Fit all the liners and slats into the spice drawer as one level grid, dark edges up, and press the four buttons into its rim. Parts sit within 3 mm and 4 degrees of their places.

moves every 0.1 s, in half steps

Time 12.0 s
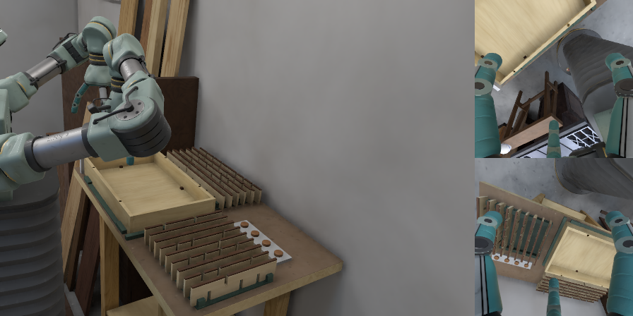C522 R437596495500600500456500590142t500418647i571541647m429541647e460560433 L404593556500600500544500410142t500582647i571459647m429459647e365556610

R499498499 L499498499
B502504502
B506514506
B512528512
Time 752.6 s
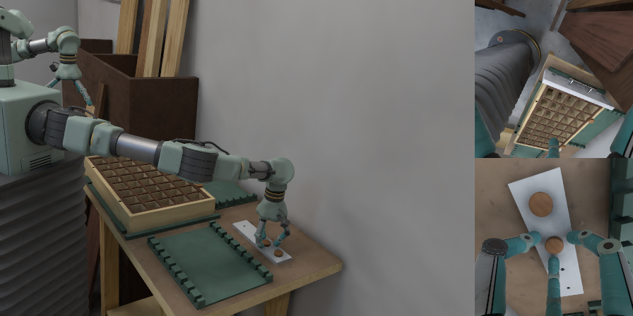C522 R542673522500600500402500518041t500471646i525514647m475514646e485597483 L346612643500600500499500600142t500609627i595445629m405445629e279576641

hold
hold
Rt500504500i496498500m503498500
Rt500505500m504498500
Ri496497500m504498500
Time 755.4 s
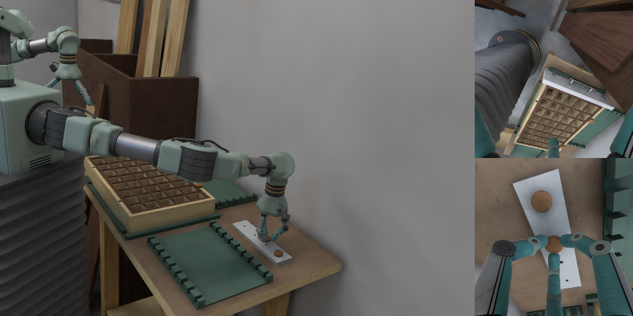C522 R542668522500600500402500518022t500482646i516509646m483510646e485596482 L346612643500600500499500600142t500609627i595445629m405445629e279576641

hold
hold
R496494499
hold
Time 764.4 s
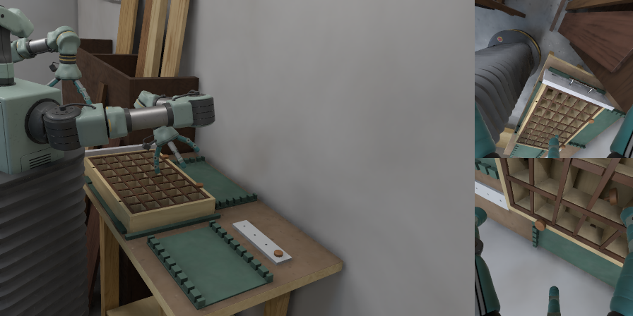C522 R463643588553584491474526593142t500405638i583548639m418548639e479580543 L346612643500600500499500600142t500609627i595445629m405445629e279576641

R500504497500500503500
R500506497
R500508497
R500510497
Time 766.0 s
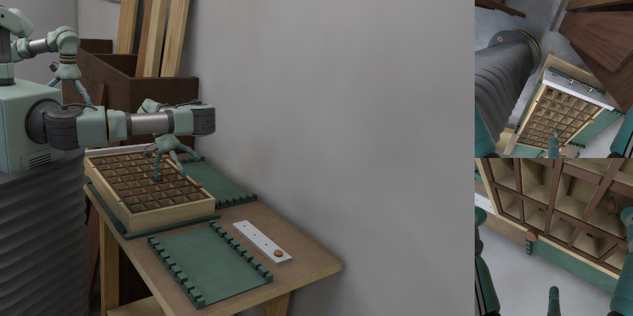C522 R464651588549587491473525593142t500405638i583548639m418548639e481586541 L346612643500600500499500600142t500609627i595445629m405445629e279576641

R497512497
R497512497
R497510497
R499510499
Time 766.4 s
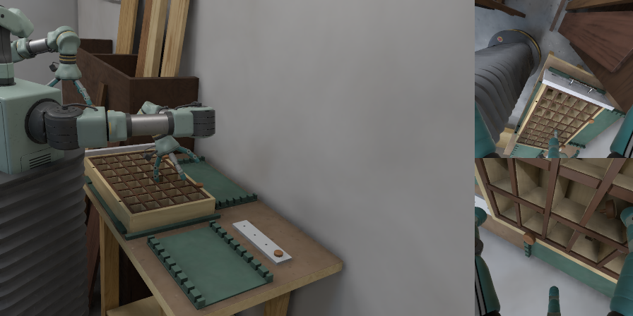C522 R464654588549587491473525593142t500405638i583548639m418548639e481588541 L346612643500600500499500600142t500609627i595445629m405445629e279576641

R499510499
R500508500
R499504499
R499502499
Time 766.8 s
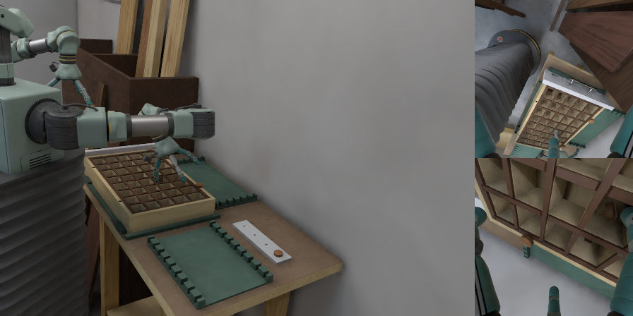C522 R464655588549587491473525593142t500405638i583548639m418548639e480589542 L346612643500600500499500600142t500609627i595445629m405445629e279576641

hold
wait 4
R499498499
R499500499
R500504500
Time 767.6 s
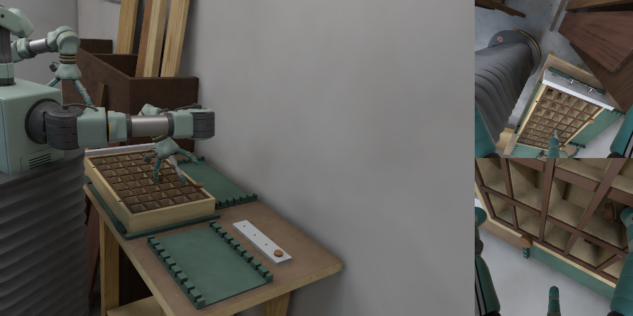C522 R464656588549587491473525593142t500405638i583548639m418548639e480590542 L346612643500600500499500600142t500609627i595445629m405445629e279576641

R501506499
R500508497
R500508497
R500508497
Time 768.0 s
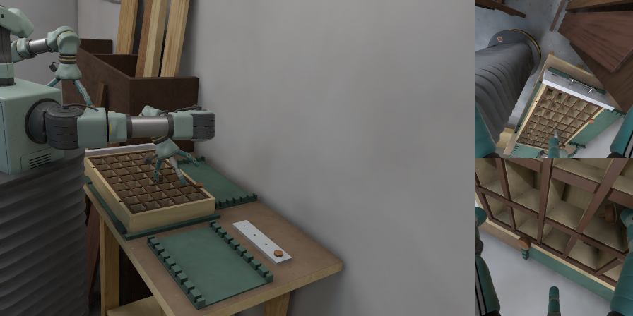C522 R464657588549587491473525593142t500405638i583548639m418548639e480591542 L346612643500600500499500600142t500609627i595445629m405445629e279576641

R499508499
R499506499
R499506499
R500506497
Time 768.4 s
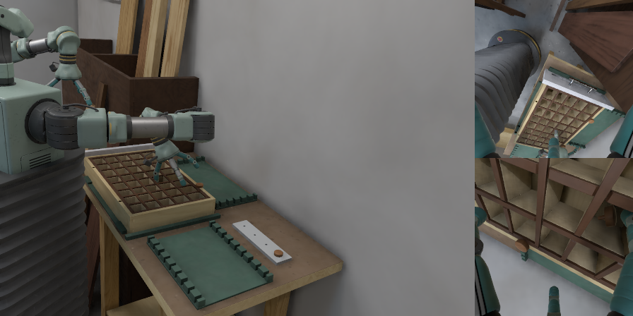C522 R464659588549587491473525593142t500405638i583548639m418548639e480592542 L346612643500600500499500600142t500609627i595445629m405445629e279576641

R500508497
R500508497
R499508499
R499508499
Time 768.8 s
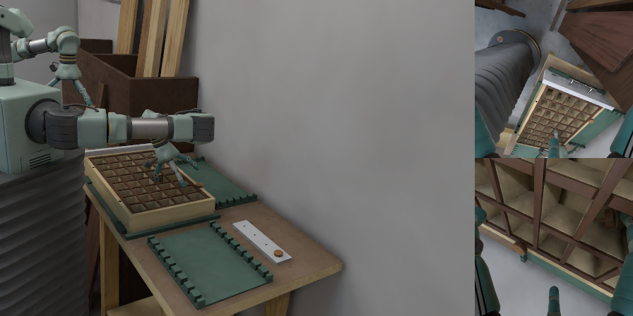C522 R464661588549587491473525593142t500405638i583548639m418548639e480593542 L346612643500600500499500600142t500609627i595445629m405445629e279576641

R499508499
R499508499
R499506499
R499504499
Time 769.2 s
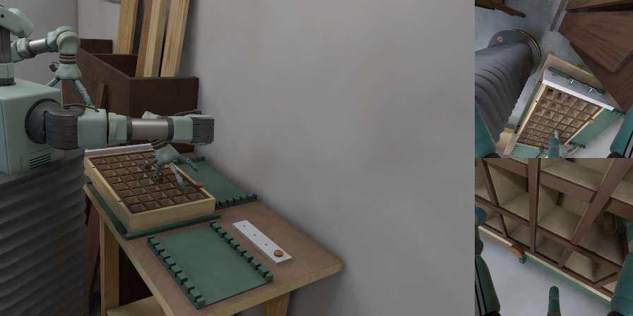C522 R464662588549587491473525593142t500405638i583548639m418548639e480594542 L346612643500600500499500600142t500609627i595445629m405445629e279576641

hold
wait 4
R499500499
hold
hold
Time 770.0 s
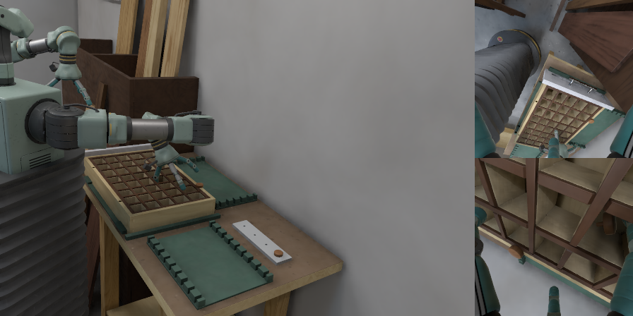C522 R464663588549587491473525593142t500405638i583548639m418548639e480595542 L346612643500600500499500600142t500609627i595445629m405445629e279576641

R500498497
R500500497
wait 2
R499498499i500500499
hold
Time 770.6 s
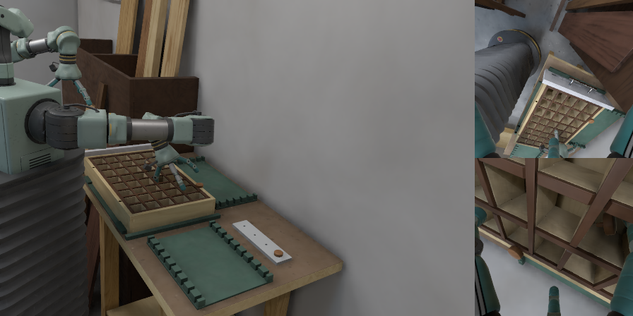C522 R464663588548587491473525593142t500405638i582548638m418548639e480595542 L346612643500600500499500600142t500609627i595445629m405445629e279576641

hold
hold
R500496497
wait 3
R501498499
R503498500
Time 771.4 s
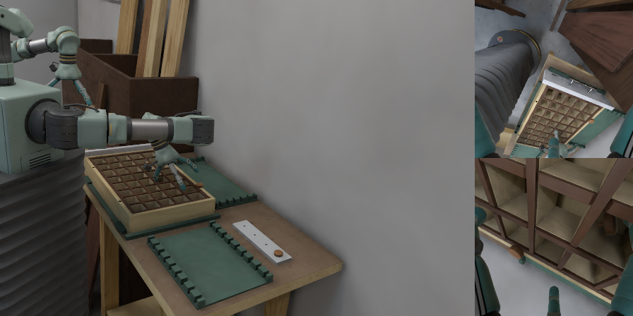C522 R464663588549587491473525593142t500405638i583548638m418548639e480595542 L346612643500600500499500600142t500609627i595445629m405445629e279576641

hold
R503498500501500501500
R503496500
R504496499
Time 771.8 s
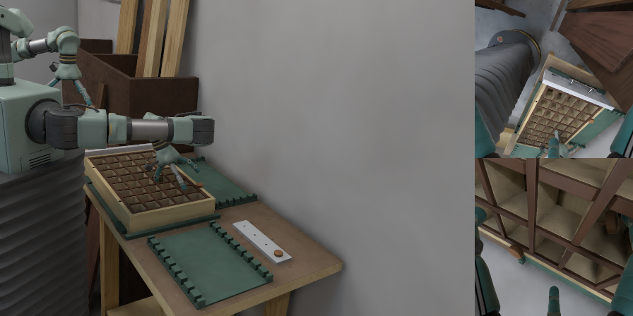C522 R465663588548587491473525593142t500405638i583548638m418548639e481595541 L346612643500600500499500600142t500609627i595445629m405445629e279576641

R504496499
R504496499500500497500
R503496497499500496500
R503496497
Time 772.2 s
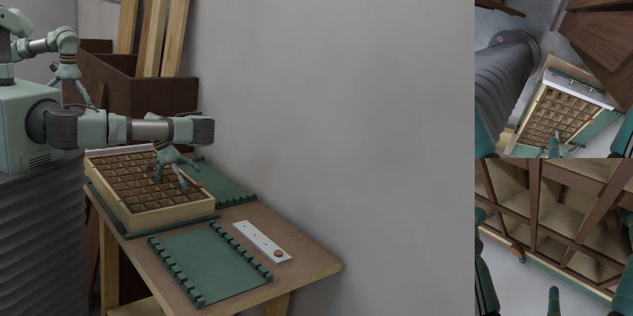C522 R466663588549587491473525593142t500405638i583548638m418548639e481595541 L346612643500600500499500600142t500609627i595445629m405445629e279576641

R503496497499500496500
R504496496500500494500
R504494496500500494500
R501494496500500494500
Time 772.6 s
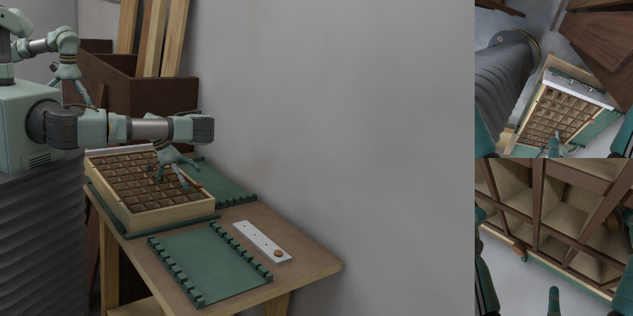C522 R467663588551585491474526593142t500405638i583548637m418548639e480594542 L346612643500600500499500600142t500609627i595445629m405445629e279576641

R500494494500500494500i499499501
R499494496499500493500
R500494494499500493500
R500494494
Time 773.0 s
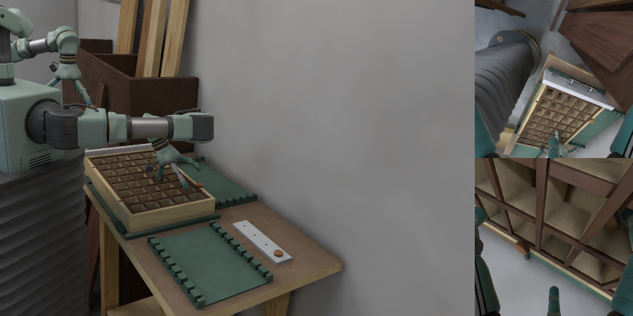C522 R467662588554583490474527593142t500405638i583548638m418548639e480593543 L346612643500600500499500600142t500609627i595445629m405445629e279576641

R500496494500500494500
R499496496500500494500
R500496497
R500496497499500496500
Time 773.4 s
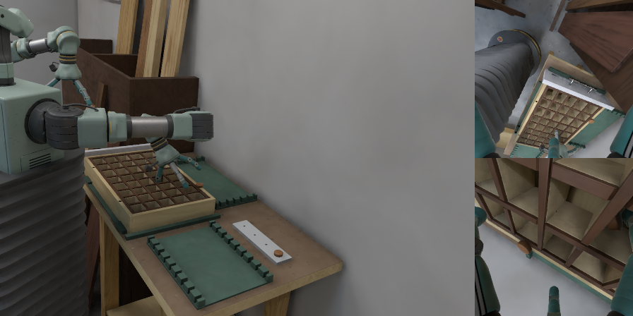C522 R467661587556582490475528593142t500405638i583548638m418548639e479592544 L346612643500600500499500600142t500609627i595445629m405445629e279576641

R500496497
Ri499499501
hold
Ri499499502
Ri498499502
hold
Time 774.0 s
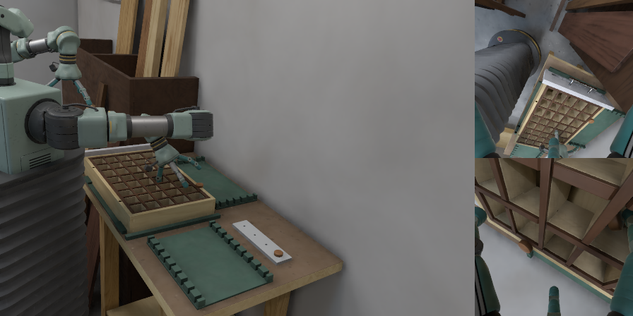C522 R467661587557582490476529593142t500405638i583548638m418548639e479592544 L346612643500600500499500600142t500609627i595445629m405445629e279576641

hold
Ri498498501
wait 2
R501498499500500497500
R500496497499500496500
hold
R500494497500500494500i497498502
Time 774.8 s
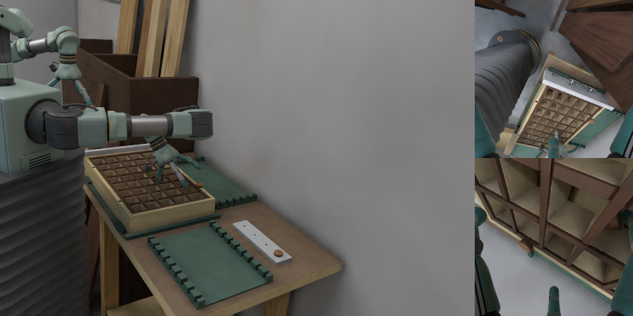C522 R467661587558581489476530592142t500405638i583548638m418548639e479591545 L346612643500600500499500600142t500609627i595445629m405445629e279576641

R499494496500500494500
R497494497499500493500
R497494497499500493500
R497494497499500493500i497497502
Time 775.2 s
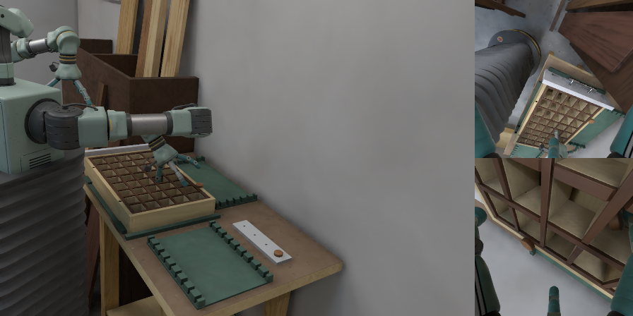C522 R466660587561579489477531592142t500405638i583548638m418548639e478590547 L346612643500600500499500600142t500609627i595445629m405445629e279576641

R497494497
R497494497499500493500
Ri496497503
R497494497499500493500
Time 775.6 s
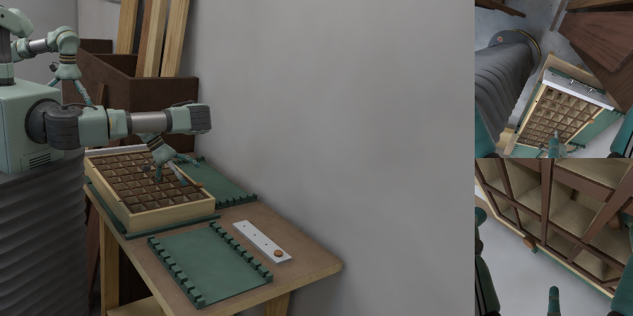C522 R466659587563576488478532592142t500405638i583548637m418548639e477589549 L346612643500600500499500600142t500609627i595445629m405445629e279576641

R497494497i496496503
R497494497499500493500
R500494497i496496503
R500494497499500493500
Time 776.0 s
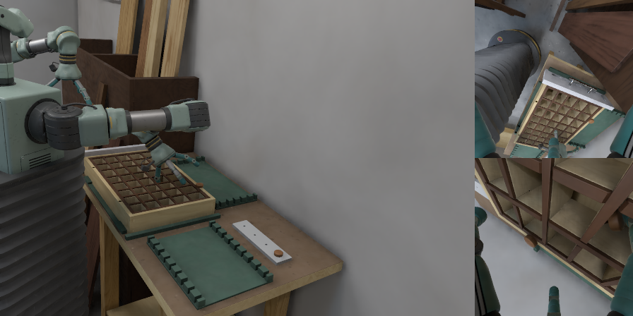C522 R466659587565575488479533592142t500405638i584548638m418548639e476587551 L346612643500600500499500600142t500609627i595445629m405445629e279576641

R499494499499500493500i495496503
hold
R500496497499500493500
R500496497i494496504
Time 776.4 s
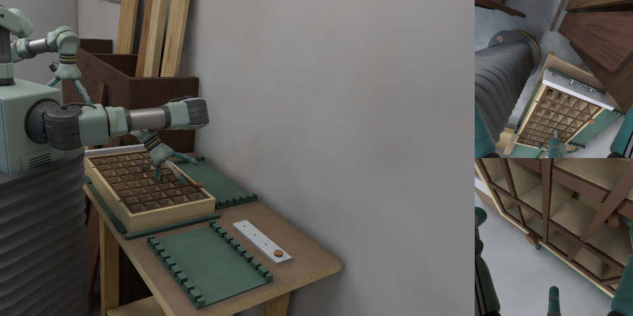C522 R465658587568572487480535592142t500405638i584548637m418548639e474586553 L346612643500600500499500600142t500609627i595445629m405445629e279576641

R500494497499500493500
hold
R501494496499500493500
R501496496i493495505
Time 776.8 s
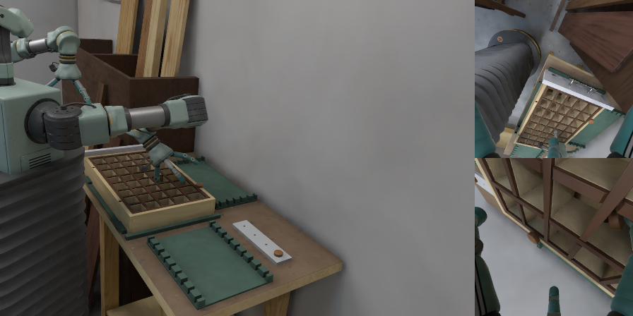C522 R465658587570570487481536592142t500405638i584548637m418548639e473585555 L346612643500600500499500600142t500609627i595445629m405445629e279576641

Ri492495505
R501498496500500497500
hold
Ri491494506
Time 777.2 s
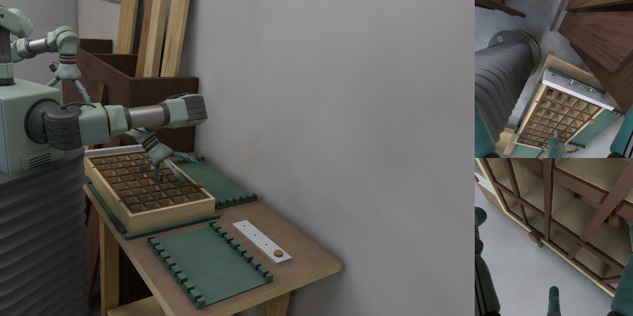C522 R465657587571569487482536592142t500405638i584549637m418548639e472584556 L346612643500600500499500600142t500609627i595445629m405445629e279576641

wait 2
Ri490493506
hold
R503498497
Ri490493506
R503496497
Ri490493506
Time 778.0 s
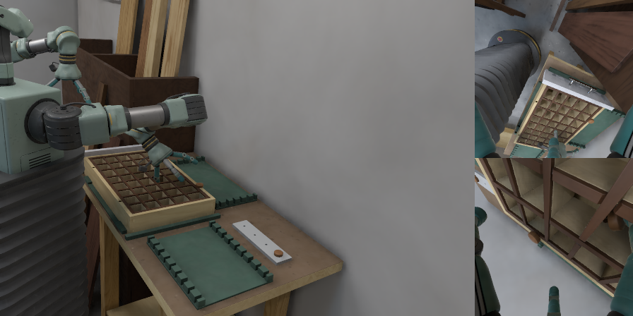C522 R465657587571569487482536592142t500405638i584548638m418548639e472584556 L346612643500600500499500600142t500609627i595445629m405445629e279576641

R503494497
R503494497i489493506
R503492497
hold
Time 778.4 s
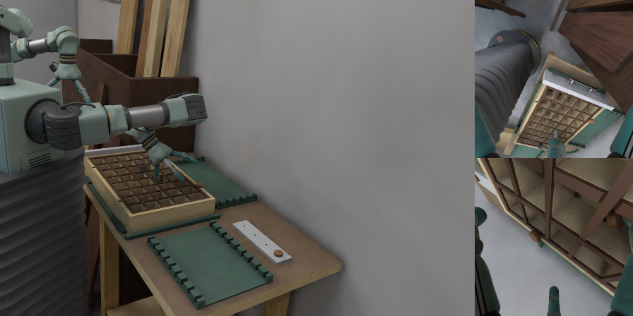C522 R465657587571569487482536592142t500405638i584548638m418548639e472584556 L346612643500600500499500600142t500609627i595445629m405445629e279576641

R506494497i489493506
R506494497i489493506
hold
R503494497
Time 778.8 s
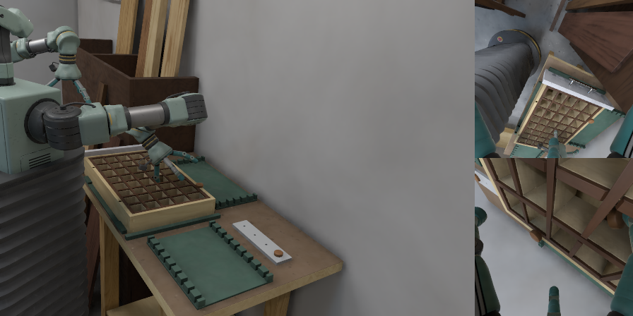C522 R465656587571570487482536592142t500405638i584548638m418548639e472583556 L346612643500600500499500600142t500609627i595445629m405445629e279576641

Ri488493507
R504496496
hold
R506498497
Ri488493507
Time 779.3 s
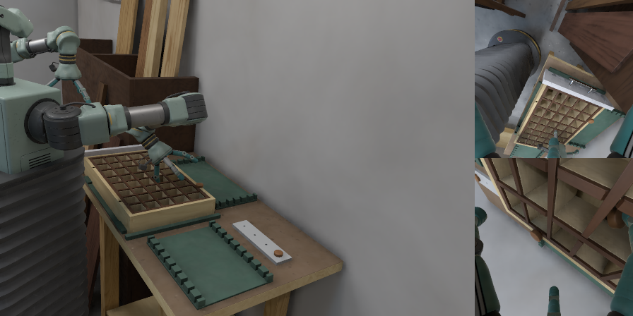C522 R465656587571570487482536592142t500405638i584548638m418548639e472583556 L346612643500600500499500600142t500609627i595445629m405445629e279576641

Ri487493507
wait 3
R506496497
R504494499
Ri486492507
R504494499
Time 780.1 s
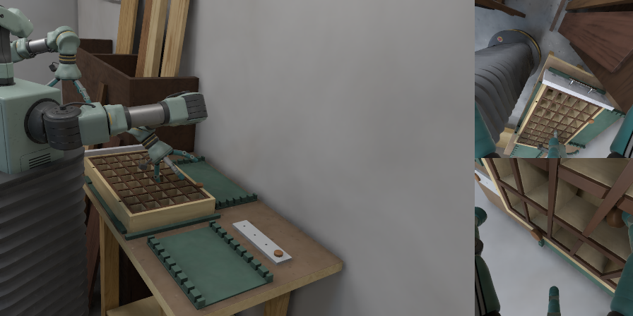C522 R465655587571570487482536591142t500405638i583548638m418548639e472583556 L346612643500600500499500600142t500609627i595445629m405445629e279576641

R504494496
R504494496
R506494494
R507494496i488494506
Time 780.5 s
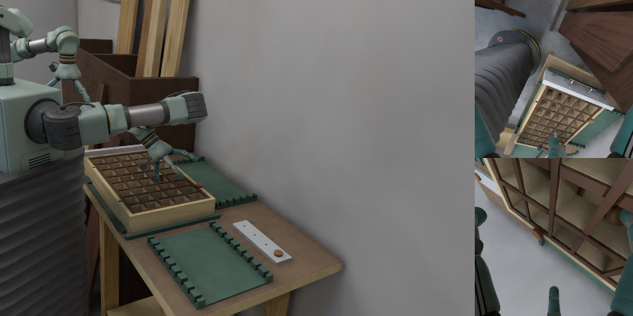C522 R464655587570570487481536591142t500405638i582547638m418548639e472582556 L345612643500600500499500600142t500609627i595445629m405445629e279576641

R507494496
R506494497
hold
R504496499
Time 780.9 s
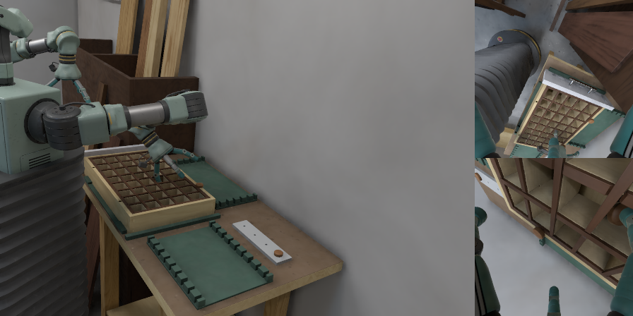C522 R465654587570570487481536592142t500405638i582547639m418548639e473581555 L345612643500600500499500600142t500609627i595445629m405445629e279576641

R504496499i489495506
hold
hold
Ri490496505
Ri491496505
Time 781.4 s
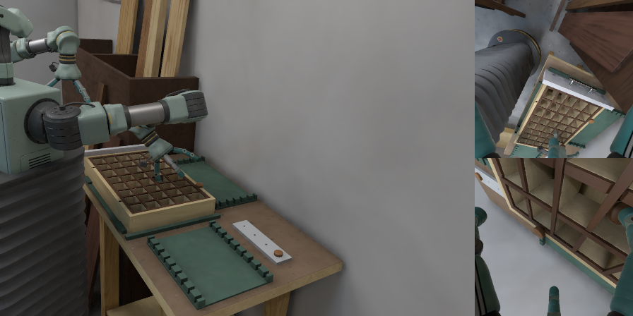C522 R465653587570570487481536591142t500405638i581546639m418548639e473581555 L346612643500600500499500600142t500609627i595445629m405445629e279576641

hold
Ri492497505
hold
Ri492497504
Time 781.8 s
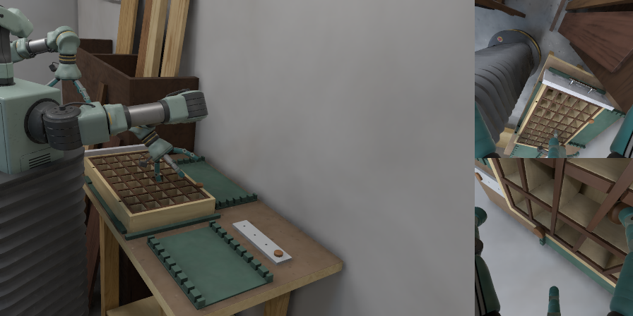C522 R465653587570570487481536591142t500405638i581547640m418548639e473581555 L346612643500600500499500600142t500609627i595445629m405445629e279576641

R504496496i492497504
R504494496
R504492496i493498503
R504490499
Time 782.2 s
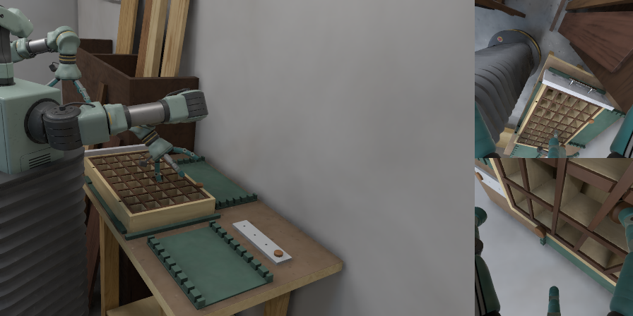C522 R465653587570570487481536591142t500405638i581547640m418548639e473581555 L346612643500600500499500600142t500609627i595445629m405445629e279576641

R501492499500500503500i494498503
R497494500501500507500i495498502
R496500499503500511500i501500499
R497502497504500513500i506502497
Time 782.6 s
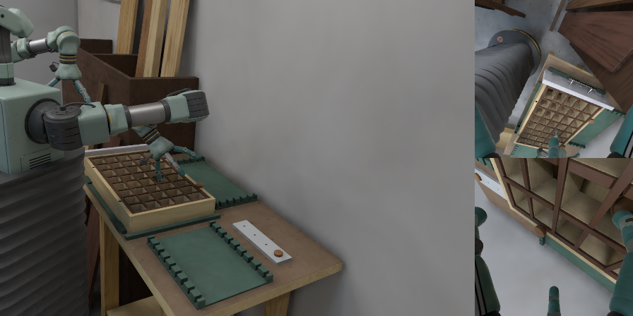C522 R465652587569571487481535592142t500405638i575545642m418548639e474580553 L346612643500600500499500600142t500609627i595445629m405445629e279576641

R500504497503500511500i507503497
R500504497503500508500
hold
R499500499500500503500i501500499
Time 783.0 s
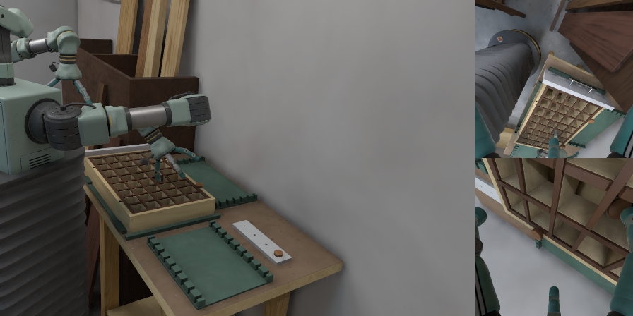C522 R465653587564576488479532592142t500405638i582548639m418548639e476582550 L346612643500600500499500600142t500609627i595445629m405445629e279576641

hold
hold
hold
hold
R500502497500500503500
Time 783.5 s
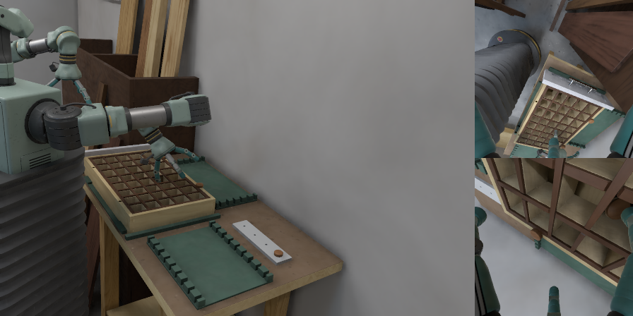C522 R464653587563576488478532592142t500405638i583548638m418548639e476582550 L346612643500600500499500600142t500609627i595445629m405445629e279576641

R500506497503500506500
R499512499503500508500
R500512500503500511500
R500514500501500513500
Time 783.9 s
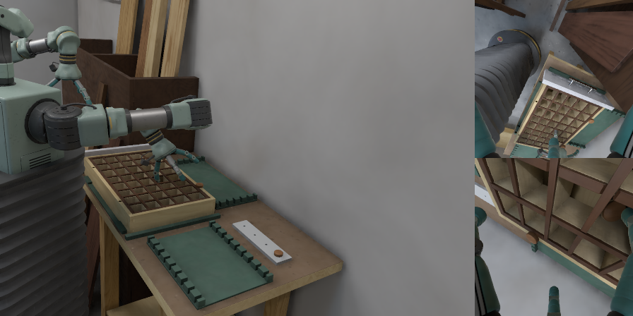C522 R464655587560579489477530592142t500405638i583548638m418548639e477584548 L346612643500600500499500600142t500609627i595445629m405445629e279576641

R501512499501500510500
R500512500503500508500
R499510499501500507500
R499512499501500507500
